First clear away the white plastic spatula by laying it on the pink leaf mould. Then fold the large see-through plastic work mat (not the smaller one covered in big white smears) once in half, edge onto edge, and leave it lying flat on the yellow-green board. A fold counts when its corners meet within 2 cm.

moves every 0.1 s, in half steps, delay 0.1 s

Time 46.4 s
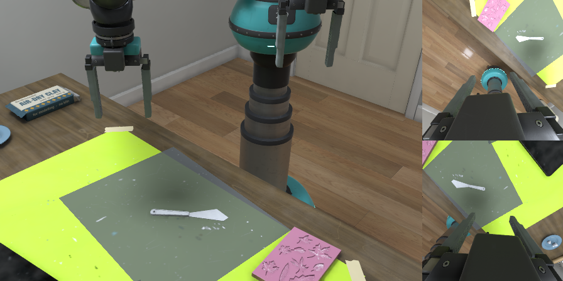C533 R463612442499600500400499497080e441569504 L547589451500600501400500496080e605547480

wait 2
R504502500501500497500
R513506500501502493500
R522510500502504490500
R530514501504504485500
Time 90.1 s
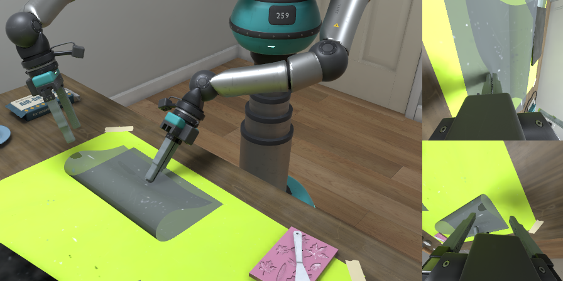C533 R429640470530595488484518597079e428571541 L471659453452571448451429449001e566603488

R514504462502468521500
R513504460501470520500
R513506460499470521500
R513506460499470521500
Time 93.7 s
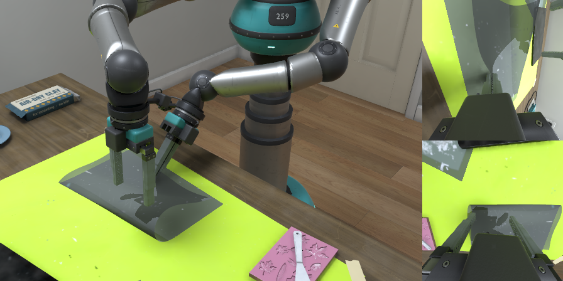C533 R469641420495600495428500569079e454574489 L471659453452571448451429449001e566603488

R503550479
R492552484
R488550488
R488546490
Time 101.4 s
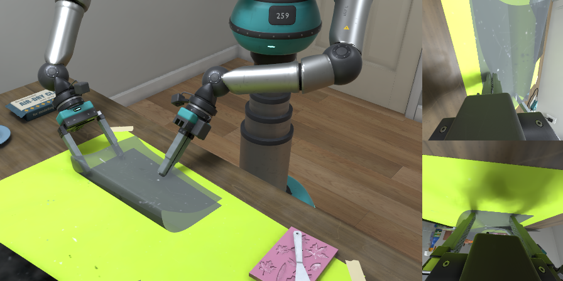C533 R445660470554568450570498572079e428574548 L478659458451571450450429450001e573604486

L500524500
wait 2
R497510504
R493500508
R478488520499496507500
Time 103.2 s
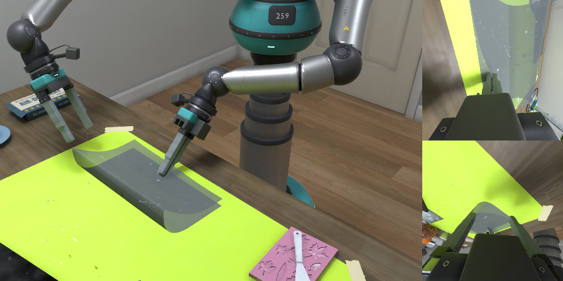C533 R431643476544587476519517597079e428570550 L478659458451571449450429450001e573604486

R504486476501470520500
R513490469501470520500
R522496460501468520500
R533500450501468520500
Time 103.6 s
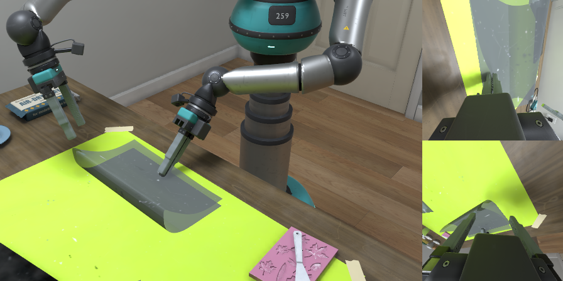C533 R431639471534593485493518598079e428570544 L478659458451571449450429450001e573604486

R541504444499470521500
R543504443499470521500
R542504441499470521500
R540504442501470520500e514500430
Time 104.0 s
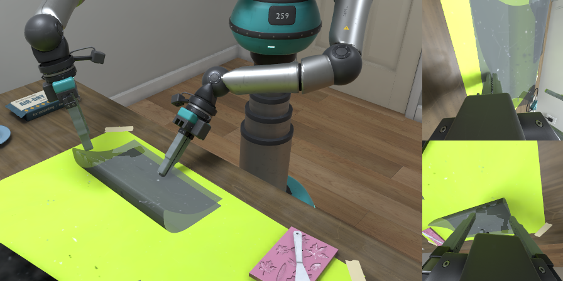C533 R439639460522597492467516593079e429572532 L478659458451571449450429450001e573604486

R540504442501470520500
R540504442499470521500
R540506442499470521500
R539506440499470521500
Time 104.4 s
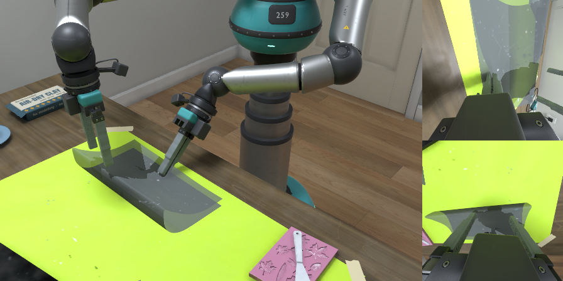C533 R449639448508600495444508582079e434572517 L478659458451571449450429450001e573604486

R537512444500472518500
R522530460499480512500
R504548476
R491552487501498502500
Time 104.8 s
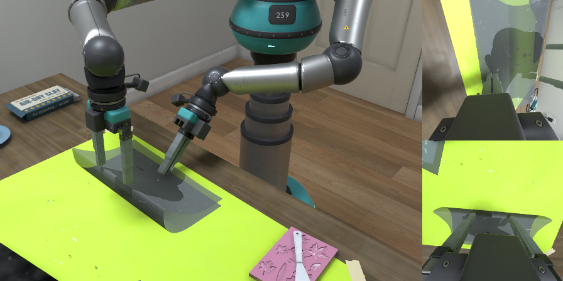C533 R456642436496600495428501570079e441574504 L478659458450571450450429450001e573604486

R489548487
R491542491
R492540493e507508492
R495536494
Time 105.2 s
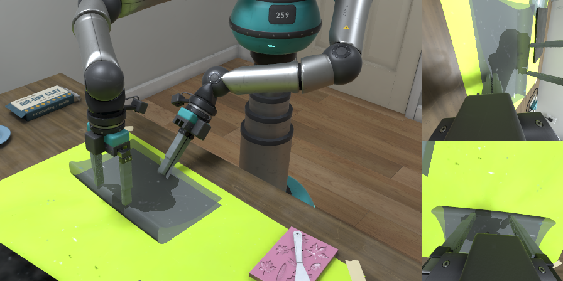C533 R454652434495600495427500569079e443578501 L478659458451571449450429450001e573604486

R496534496
R495534498
R495534498
R497534499
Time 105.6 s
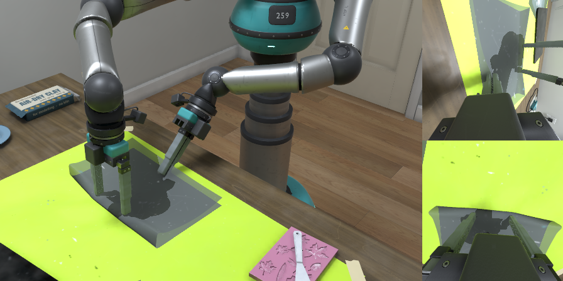C533 R454657433495600495427500569078e445579500 L478659458451571449450429450001e573604486

R497532499
R498530501500500500500
R499530503
R499526503
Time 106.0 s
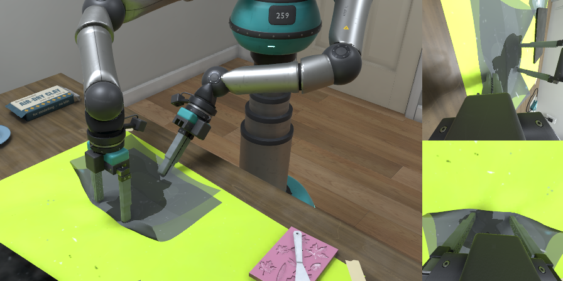C533 R454661432495600494428500569079e445581499 L478659458451571449450429450001e573604486

hold
hold
hold
hold
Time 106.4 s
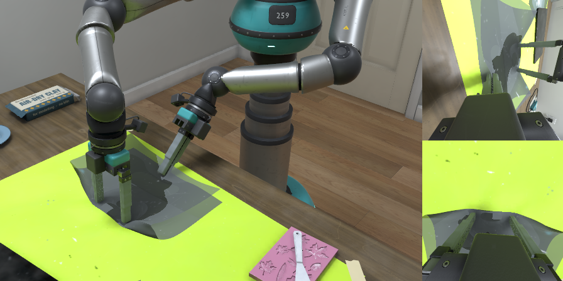C533 R454661432494600495428499569079e446581499 L478659458451571449450429450001e573604486

R499512503
R500496504
R500470504
R496448509
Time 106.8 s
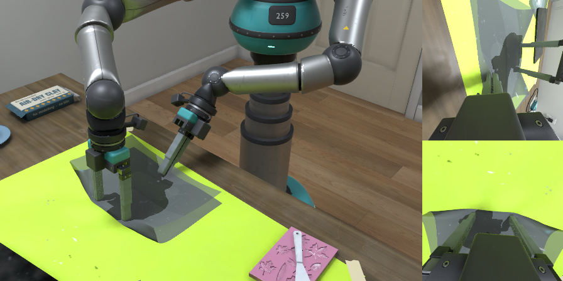C533 R454659433495600495427500569079e445580499 L478659458451571449450429450001e573604486

R480440528
R461444548
R446454563
R443468569
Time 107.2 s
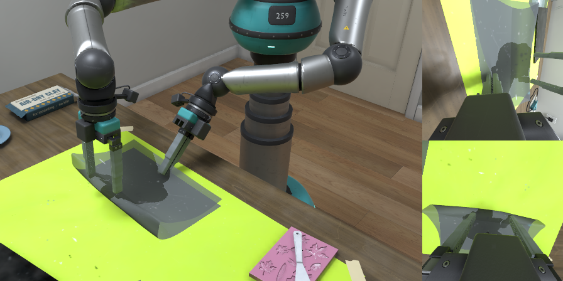C533 R448646440495600495427500569079e439576507 L478659458451571450450429450001e573604486

R452494555
R465520533
R479538511
R487544497
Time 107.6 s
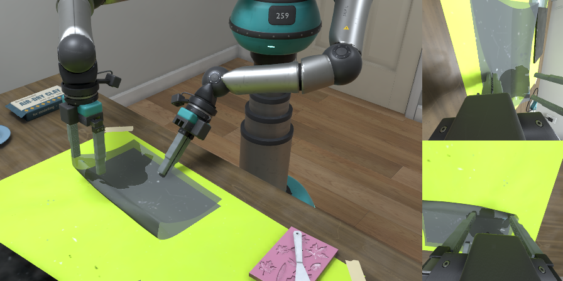C533 R439647451496600495427500569079e433574519 L478659458451571450450429450001e573604486

R494542492
R495538494e505502484
R496532493e505502488
R496528493
